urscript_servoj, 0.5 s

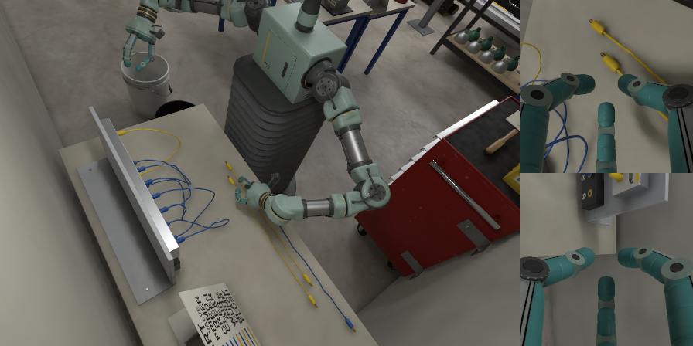R joints 63 56 -40 120 101 -88 100, 544 -214 293, 59 47 -66, 80 -45 40, 26, tips 0 -21 147, 18 11 146, -18 11 146. L joints 29 73 -48 108 141 -70 -1, 368 263 70, -1 -78 -63, -86 33 -39, 26, tips 0 21 147, 18 -11 147, -18 -10 147. Torso joints 362. Base. Camera 787 646 1018, -44 -35 -83, -81 55 20
servoj([1.1034, 0.9818, -0.6940, 2.0920, 1.7657, -1.5305, 1.7487]) # right
rq_move(208) # right
set_thumb([0.000, -0.021, 0.147]) # right
set_index([0.018, 0.011, 0.146]) # right
set_middle([-0.018, 0.011, 0.146]) # right
servoj([0.5080, 1.2754, -0.8303, 1.8820, 2.4655, -1.2258, -0.0149]) # left
rq_move(209) # left
set_thumb([0.000, 0.021, 0.147]) # left
set_index([0.018, -0.011, 0.147]) # left
set_middle([-0.018, -0.010, 0.147]) # left
set_torso([0.362])
set_base([0.000, 0.000, 0.0000])

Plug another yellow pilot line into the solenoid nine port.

rq_move(207) # right
set_index([0.018, 0.010, 0.146]) # right
set_middle([-0.018, 0.010, 0.147]) # right
servoj([0.5082, 1.2532, -0.8444, 1.8935, 2.4244, -1.2035, 0.0019]) # left
set_index([0.018, -0.010, 0.147]) # left
set_middle([-0.017, -0.010, 0.147]) # left
set_base([0.000, 0.000, -0.0001])
